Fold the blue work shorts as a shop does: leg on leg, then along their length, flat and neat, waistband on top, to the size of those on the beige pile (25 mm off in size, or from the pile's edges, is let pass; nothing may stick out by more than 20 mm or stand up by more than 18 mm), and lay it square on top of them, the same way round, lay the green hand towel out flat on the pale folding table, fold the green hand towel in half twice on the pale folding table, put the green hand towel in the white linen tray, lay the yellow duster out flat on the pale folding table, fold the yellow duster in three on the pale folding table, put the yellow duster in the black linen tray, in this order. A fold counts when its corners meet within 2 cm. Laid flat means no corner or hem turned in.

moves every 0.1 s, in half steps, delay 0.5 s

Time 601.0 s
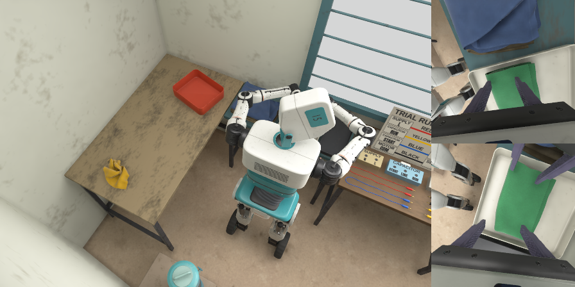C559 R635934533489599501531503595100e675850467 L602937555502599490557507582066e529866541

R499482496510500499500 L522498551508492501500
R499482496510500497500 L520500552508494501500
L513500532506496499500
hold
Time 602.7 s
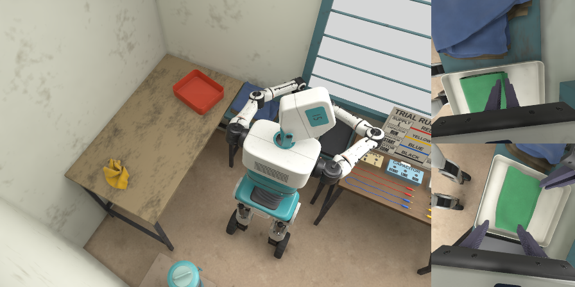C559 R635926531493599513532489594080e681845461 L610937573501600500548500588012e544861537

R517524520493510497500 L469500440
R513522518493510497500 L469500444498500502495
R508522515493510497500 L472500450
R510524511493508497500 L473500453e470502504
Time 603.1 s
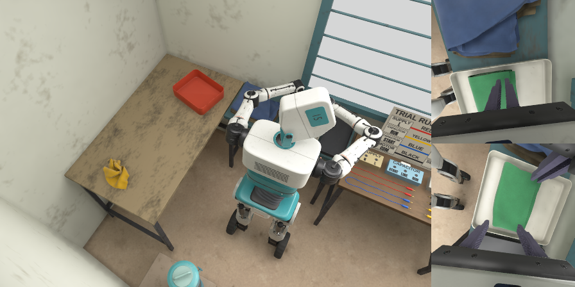C559 R637928535495599510536493593083e677846465 L605936564502600501548499588007e533864541

R509524507493508497500 L477500457
R505524503495508497500 L480500461498500500500
R502524502497506496500 L480504463
R500526500 L481506466
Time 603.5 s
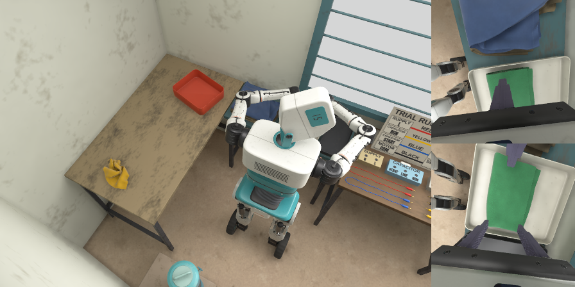C559 R640933539497600504542497591083e673849469 L598935552501600501548499588000e524866542

R500526500 L484512472
R500524500 L489516479
R500518500 L494518489
R500516500500500500503 L498518498
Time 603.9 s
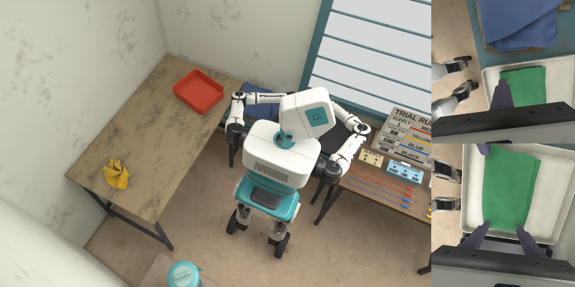C559 R641939540499600500547500588077e669852472 L594936543501600500548499588000e519867542

R500514500500500500497 L500520500
R500510502 L500524500
R500506500 L500526500
R500506500500500500496 L500524500
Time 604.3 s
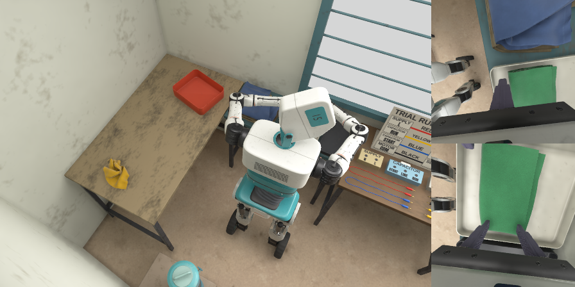C559 R641944540500600500547500588077e668855473 L591939539501600500548500588000e516869542

L500516500
hold
hold
hold
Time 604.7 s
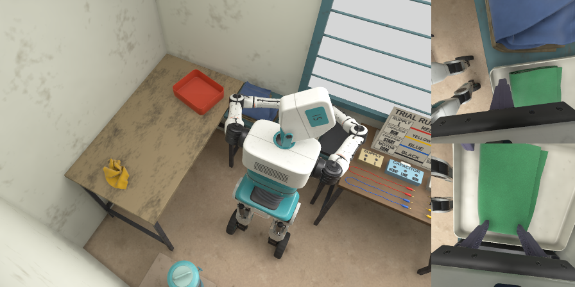C559 R641946540500600500547500588074e667856473 L591944539501600500548500588000e516872541

hold
hold
hold
hold
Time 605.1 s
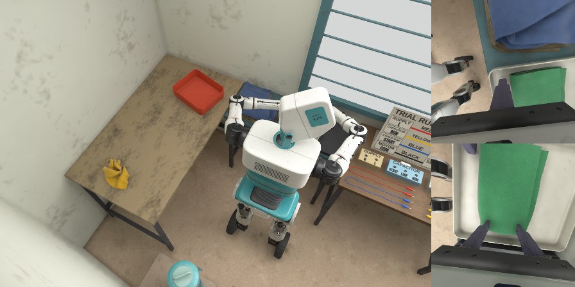C559 R641946540500600500547500588076e667856473 L591946539501600500548500588000e516872541

L500502502
L500504502
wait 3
L503500504
L505500509
L508500511
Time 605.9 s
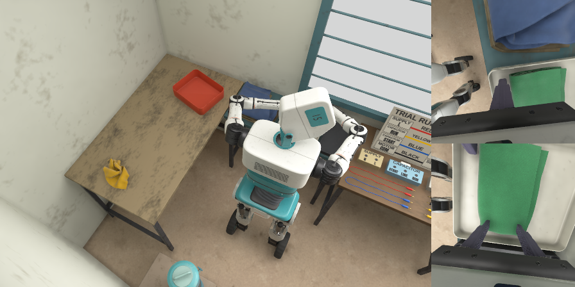C559 R641946540500600500547500588076e667856473 L591946539501600500548500588000e516873541

L505500509
L503500510
L503498508
L503496506
L503496506
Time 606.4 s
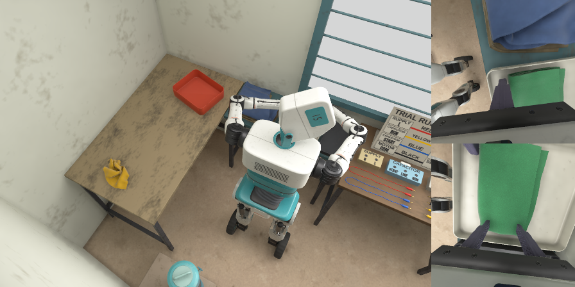C559 R641946540500600500547500588076e667856473 L592946540501600500548500588000e517872541

L503496506
L503494504
hold
hold
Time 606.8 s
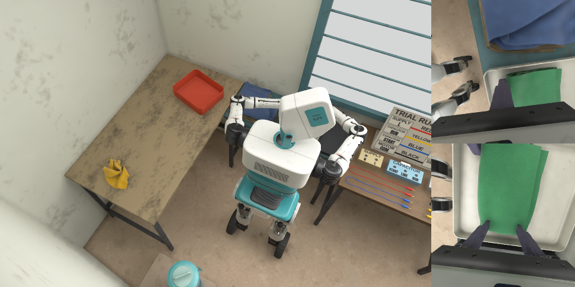C559 R641946540500600500547500588076e667856473 L593946542501600500548500588000e518872541

hold
L501496504
L503492506
L503492508
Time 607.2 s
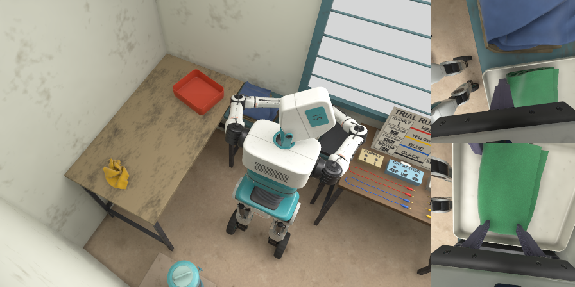C559 R641946540500600500547500588076e667856473 L593944543501600500548500588000e518872541

L503494508
L505496505
L505496505
L503498506
L503498506
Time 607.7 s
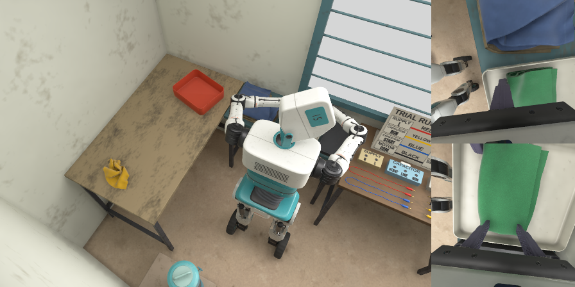C559 R641946540500600500547500588076e667856473 L593943543501600500548500588000e519871541

L505500505
L505500507
hold
hold
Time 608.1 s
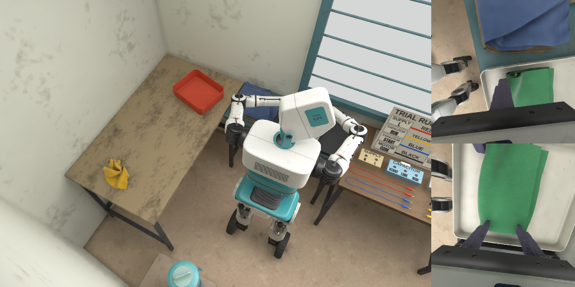C559 R641946540500600500547500588076e667856473 L594942545501600500548500588000e519870541

hold
L497502496
L495504491
L492504489
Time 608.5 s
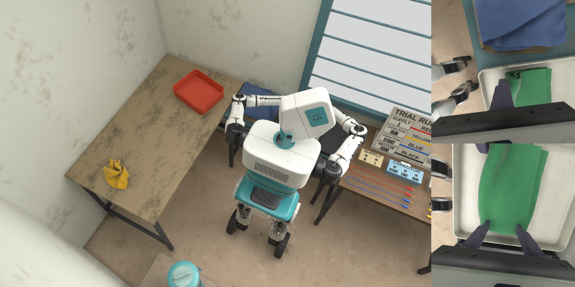C559 R641946540500600500547500588076e667856473 L595942546501600500548500588000e520870541

L492504489
L494506487
L494508485
L492508485
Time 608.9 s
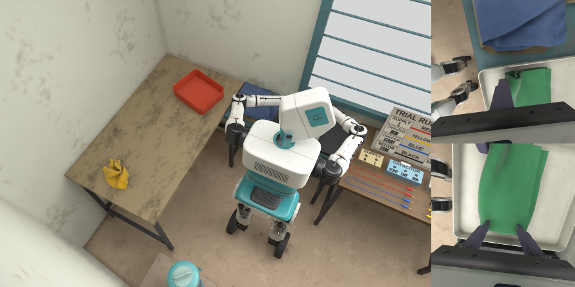C559 R641946540500600500547500588076e667856473 L595942545501600500548500588000e520870541

L492506487e492498501
L492506489
L495502491
L497492492
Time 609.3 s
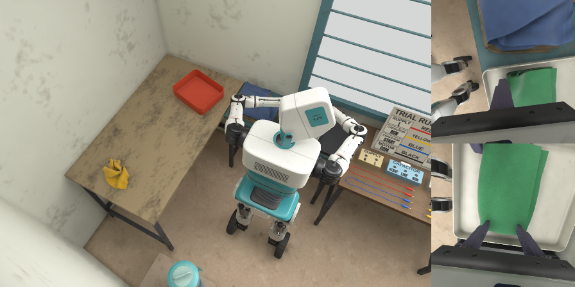C559 R641946540500600500547500588076e667856473 L593944542501600500548500588000e518872541

L499480496
L500466500
L500460500
L500474500
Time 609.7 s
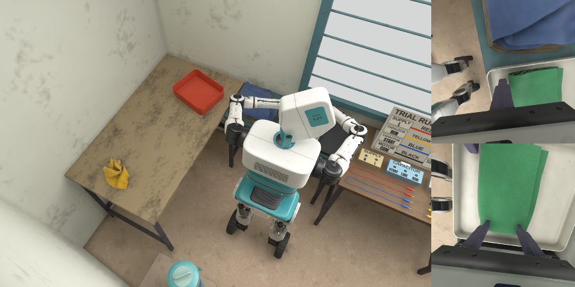C559 R641946540500600500547500588076e667856473 L591945540501600500548500588000e517871541

L500492500
hold
hold
L516496526500500500514
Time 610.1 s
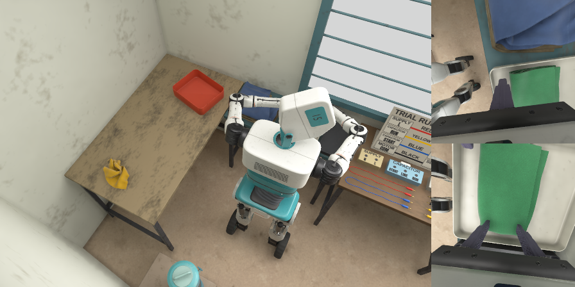C559 R641946540500600500547500588076e667856473 L591938539501600500548499588000e516869542

L530492554
L536490563
L531492558500500500520
L529494556
L528498552502500498523
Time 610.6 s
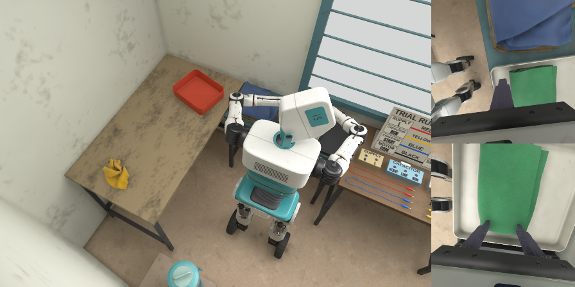C559 R641946540500600500547500588076e667856473 L592937541501600500548500588000e517868542

L527502548
L525502547502500500524
L523504545
L523506543500500500503
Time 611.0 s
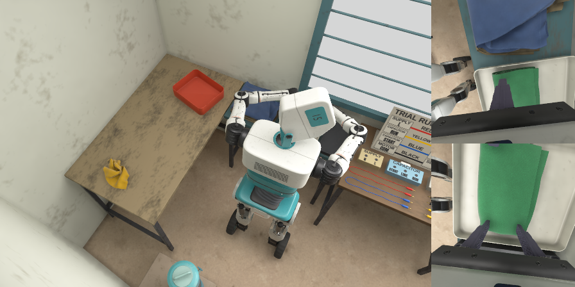C559 R641946540500600500547500588076e667856473 L599935554501600499548500588000e526866542

L520510539
L519510534
L511506521
hold
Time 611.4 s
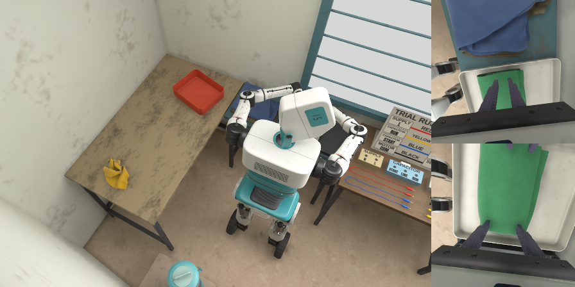C559 R641946540500600500547500588076e667856473 L605936564501600499548500588027e534864540

hold
hold
L498512502498500502504
L494524503494500503500
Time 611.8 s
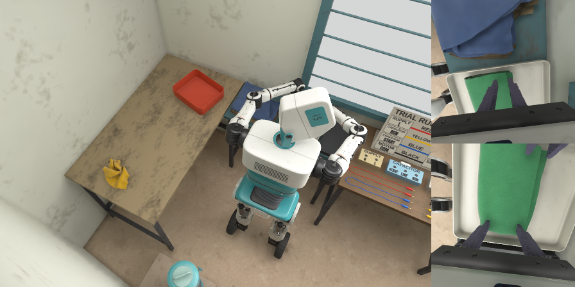C559 R641946540500600500547500588076e667856473 L608937571501600498548501588030e542863538

L494526503492500503500
L496522503492500503500
L498518500494500503500
L498514500
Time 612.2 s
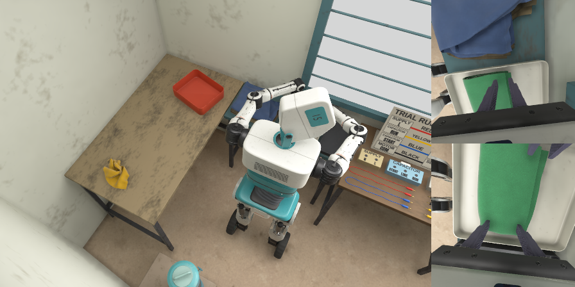C559 R641946540500600500547500588076e667856473 L608938571501600499548501588030e542863537

L500512500
L500512500502500500497
L500510500502500500496
L500506502500500500508
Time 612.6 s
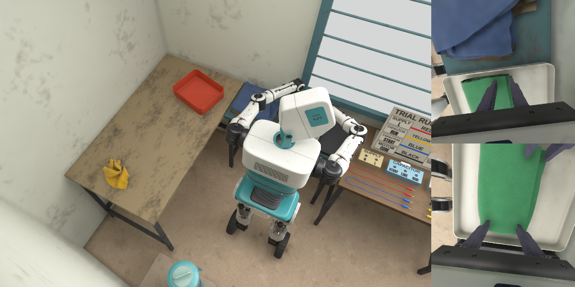C559 R641946540500600500547500588076e667856473 L607943571498600493548507588034e548864534

hold
hold
hold
L500502500500500500490
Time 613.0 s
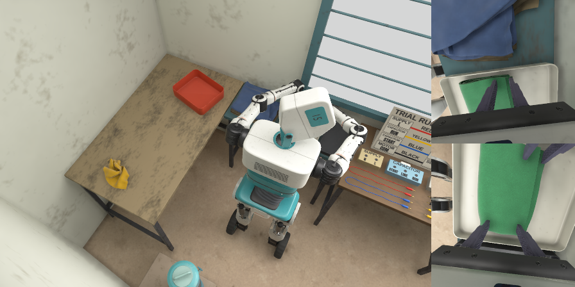C559 R641946540500600500547500588076e667856473 L607945571498600494548506588034e548865534

hold
hold
L500502500500500500507
L498502498500500500504
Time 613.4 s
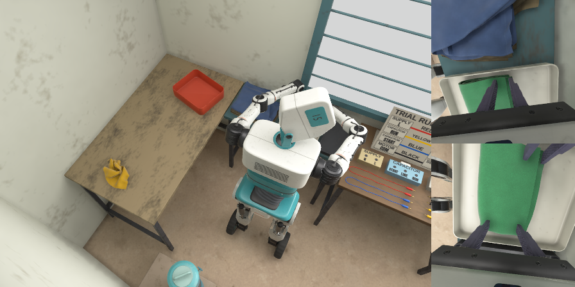C559 R641946540500600500547500588076e667856473 L607945571498600493548507587032e549865533

hold
L498504498498498502500
L497502496
L499500496500500500494
L497502496
L497504496498500500500
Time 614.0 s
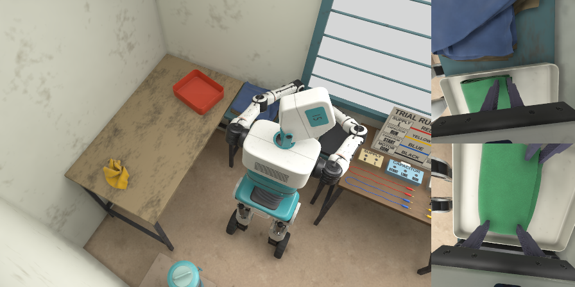C559 R641946540500600500547500588076e667856473 L607945571498600493548507587023e548865534

hold
hold
hold
L500502500508502497500
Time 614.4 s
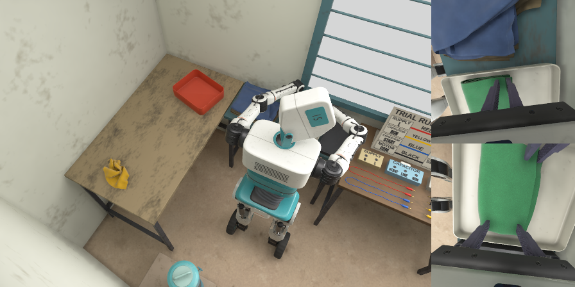C559 R641946540500600500547500588076e667856473 L607945571498600493547507588020e547865534

L500502500517502491500e439506527
L500502498521500489500
L500502498521498489500
L500502500521500489500
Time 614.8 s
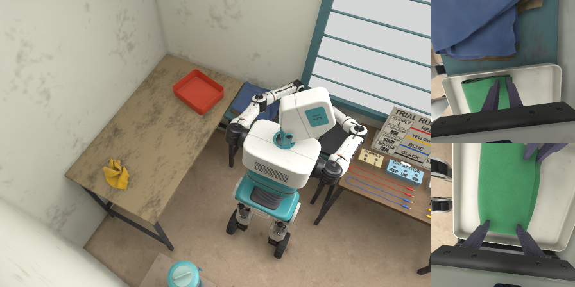C559 R641946540500600500547500588076e667856473 L606945570498600492547508588020e548865534

L500502500519500489497
L500504498
L498504498504500497495
L497504496
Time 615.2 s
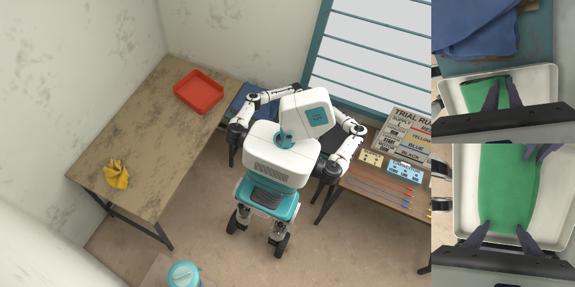C559 R641946540500600500547500588076e667856473 L606945570503600504548495588020e535867539

L497504496500500500492
L497504496
hold
hold
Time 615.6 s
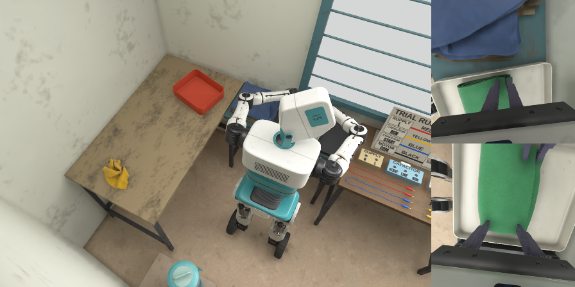C559 R641946540500600500547500588076e667856473 L606945570509598515547482587020e529868540

L500506498498500502497
hold
hold
L498504498
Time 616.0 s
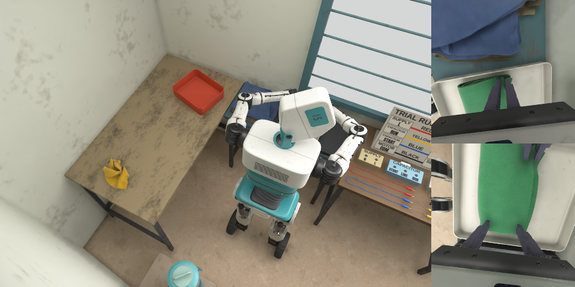C559 R641946540500600500547500588076e667856473 L606945569510598516547482587013e528868541

hold
hold
L500502500496500501497
L500500500494500503507
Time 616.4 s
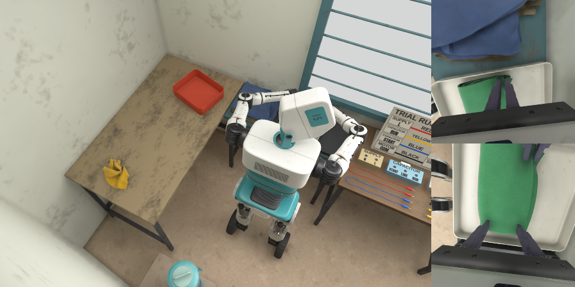C559 R641946540500600500547500588076e667856473 L606945569509598515547482587011e529868540

L500500500493500505500
L500500500492500503505
L500502500494500503500
L500502500496500503490
L500502498496502503500
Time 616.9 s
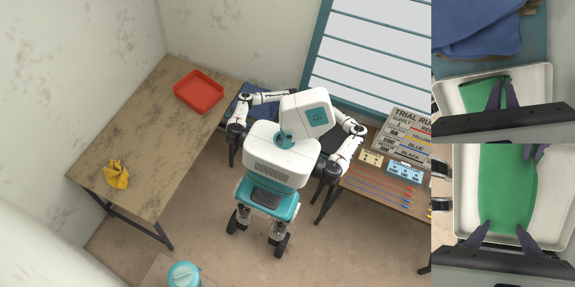C559 R641946540500600500547500588076e667856473 L606944569509599513547484587009e529868540

L500504498496502503500
L500506500
hold
L500504500498500502500
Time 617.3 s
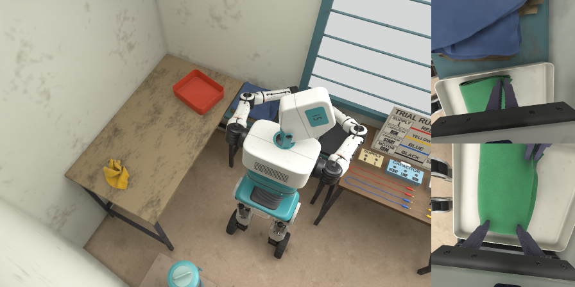C559 R641946540500600500547500588076e667856473 L606944569507599509547489588005e532867540

L500502500496500503500
L500500500494500503500
L500496502494500503500
L500492502496500503500
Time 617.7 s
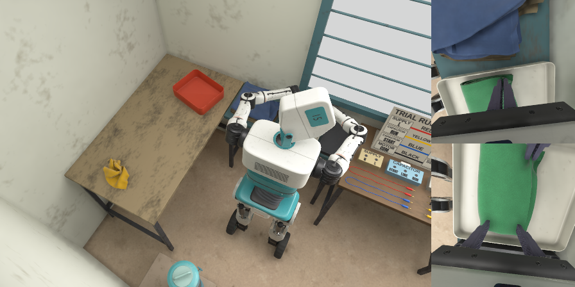C559 R641946540500600500547500588076e667856473 L606944569506600508548491587004e532867540

L500490502496500503500
L502492502
hold
hold
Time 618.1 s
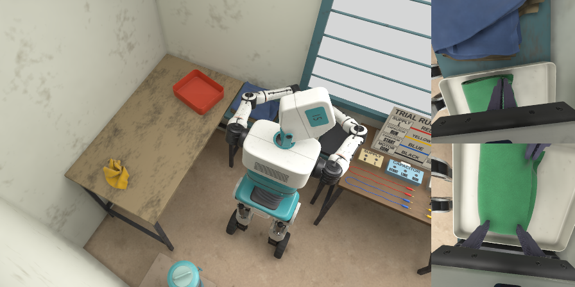C559 R641946540500600500547500588076e667856473 L606943569504600504548494588004e534866539

hold
L498506502
L498512502
L500514500
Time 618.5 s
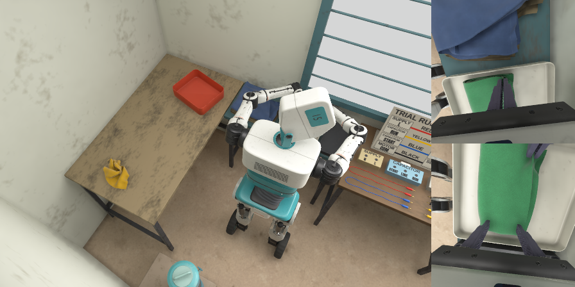C559 R641946540500600500547500588076e667856473 L606941569503600503548496588004e536865539

L500510500500500500514
L500506502502500500506
L501504504504500497514
L503502506
L505500507504500497505
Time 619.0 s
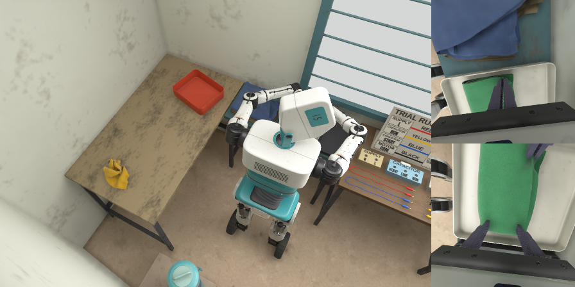C559 R641946540500600500547500588076e667856473 L606943569503600503548496588004e536866539

L505500507506500497500
L503500506506500497505
L503500506506498497500
L503500504506500497506
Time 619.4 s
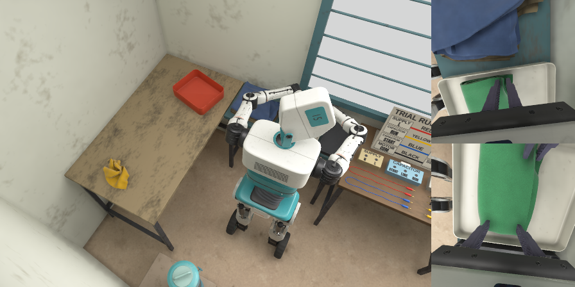C559 R641946540500600500547500588076e667856473 L606944570504600504548494588013e535866539

L503500506506500497500
L503498506504500497500
hold
hold
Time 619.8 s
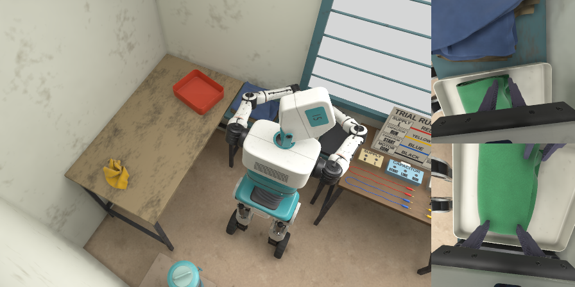C559 R641946540500600500547500588076e667856473 L607943571506599509547490588028e534867539

hold
L504492499502500500505
L506482499
L506478499500500500500
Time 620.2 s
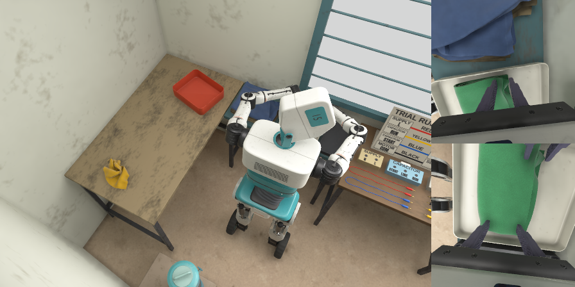C559 R641946540500600500547500588076e667856473 L607943572508599511547486587034e533867540

L508478499
L508478497
L508478497500500500505
L506480497
L506480497
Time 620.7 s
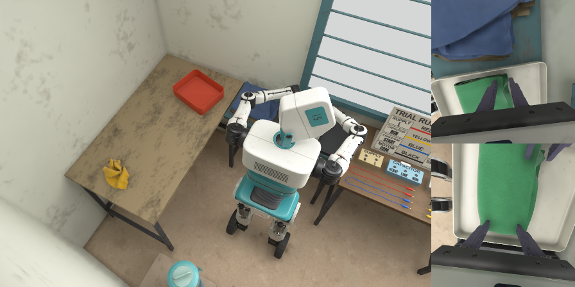C559 R641946540500600500547500588076e667856473 L608941572508599512547485587039e533865540

L504488499
L502496500
hold
hold
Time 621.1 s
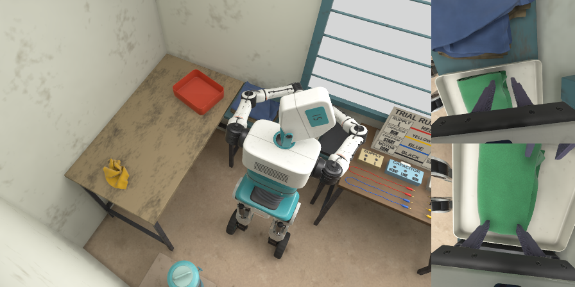C559 R641946540500600500547500588076e667856473 L610936571508599512547486587044e534863541

L499504478
L499508456e488502504
L500510445
L500508445
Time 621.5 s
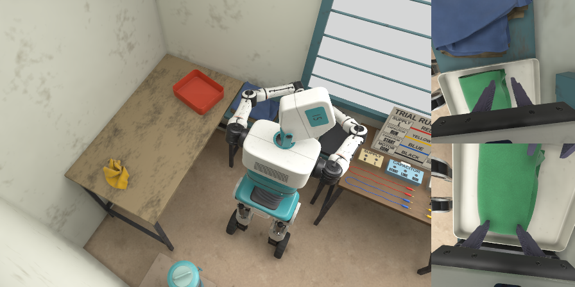C559 R641946540500600500547500588076e667856473 L610934571508599512547486587044e534863541

L498510444
L498510448
L499508466
hold
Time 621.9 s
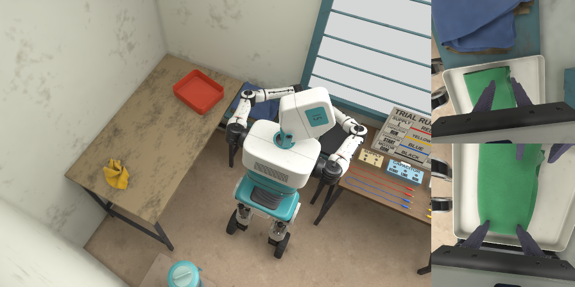C559 R641946540500600500547500588076e667856473 L610935563508599512547485587044e532863541

hold
hold
L492500529498500502496
L485502559496500503493
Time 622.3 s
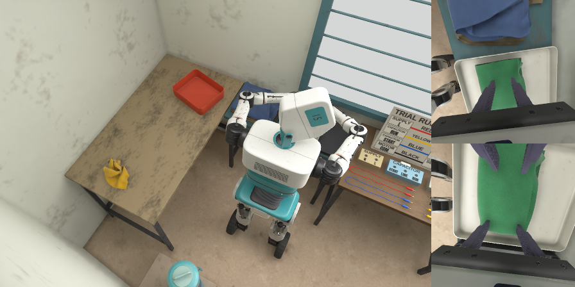C559 R641946540500600500547500588076e667856473 L610937553508599512547485587044e530866541

L482502569494500503500
L485502561496500503489
L489502550496500501500
L490502542496500501497
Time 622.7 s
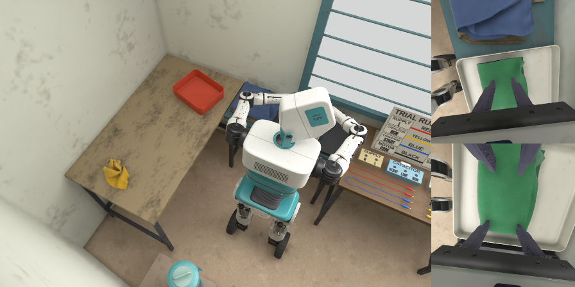C559 R641946540500600500547500588076e667856473 L609937555507599512547486587044e530866541

L493504531496500503500
L497504519
L499506508
L499508504500500500500
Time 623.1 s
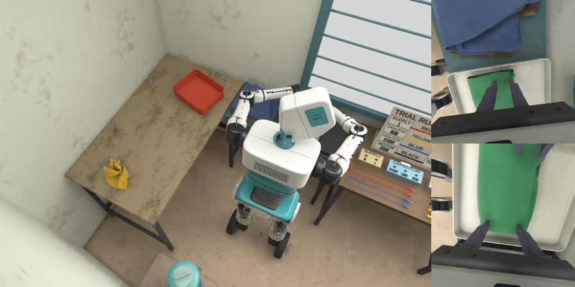C559 R641946540500600500547500588076e667856473 L606937568506600508547490587033e531864541

L500514500
L500518500500500500503
L500520500
L500520500
